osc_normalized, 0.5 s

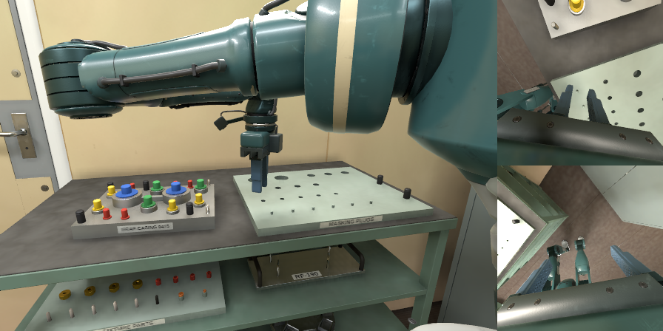R 341 -187 249, 0 0 -100, 0 -100 0, 110. L 247 375 87, -1 1 -100, 100 -1 -1, 28. Base. Camera -270 210 292, 90 33 -29, 34 -94 -1

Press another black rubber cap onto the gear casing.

[0.000, 0.000, 0.000, 0.000, 0.000, 0.000, -1.00, 0.388, -0.656, 0.001, 0.000, 0.000, 0.000, 0.49, 0.000, 0.000, 0.000]
